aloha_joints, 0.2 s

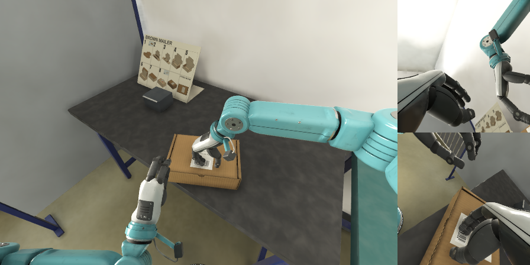R joints 87 21 -94 97 78 -62 6, 443 -7 918, -8 -24 -97, 31 92 -25, 37, tips 15 21 124, 21 73 125, 4 73 125. L joints 22 41 -86 129 -94 -83 95, 371 110 998, 96 -7 -26, -26 2 -97, 15, tips 15 -32 124, 21 -62 126, 4 -62 125. Torso joints 318. Base. Head 4 46. Camera 144 6 1375, 69 5 -72, 7 -100 0
[0.392, 0.721, -1.500, 2.250, -1.638, -1.451, 1.649, 0.15, 0.015, -0.032, 0.124, 0.021, -0.062, 0.126, 0.004, -0.062, 0.125, 1.519, 0.371, -1.633, 1.694, 1.356, -1.081, 0.102, 0.39, 0.015, 0.021, 0.124, 0.021, 0.073, 0.125, 0.004, 0.073, 0.125, 0.318, 0.000, 0.000, 0.000, 0.072, 0.805]

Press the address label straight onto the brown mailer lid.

[0.391, 0.719, -1.501, 2.247, -1.640, -1.452, 1.651, 0.40, 0.015, -0.018, 0.124, 0.021, -0.076, 0.125, 0.004, -0.076, 0.125, 1.594, 0.402, -1.612, 1.747, 1.423, -1.127, 0.127, 0.70, 0.015, 0.007, 0.124, 0.022, 0.094, 0.125, 0.004, 0.091, 0.126, 0.319, 0.000, 0.000, 0.000, 0.071, 0.804]
